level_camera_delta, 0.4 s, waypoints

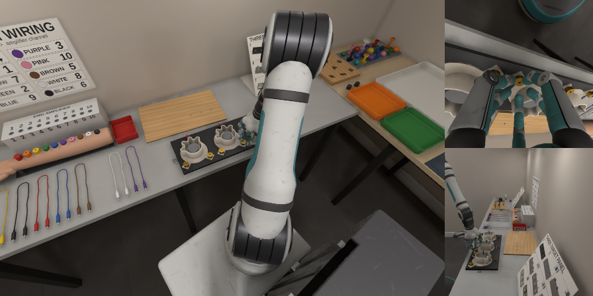R 107 751 610, -24 97 3, -96 -25 13, 30, tips 0 -23 146, 22 -7 146, 14 19 146, -13 18 147, -22 -7 147. Base. Head -37 54. Camera 816, 0 81 59, 100 0 0

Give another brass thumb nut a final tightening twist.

R492528501500491500501t500500500i500500500m500499500r500499500l501500500 B500500500 E501499
